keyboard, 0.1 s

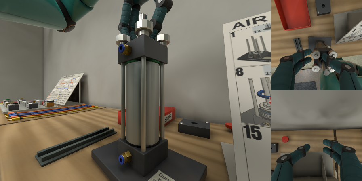R 500 -137 148, 20 94 28, 83 -1 -56, 33, tips 0 -26 145, 12 24 146, -12 24 146. L 13 -100 205, 1 100 1, 67 0 -74, 25, tips 0 22 145, 12 -21 146, -12 -21 146. Base. Head 34 0. Camera 127, 0 0 100, 100 0 0

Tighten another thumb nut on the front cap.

L> r7
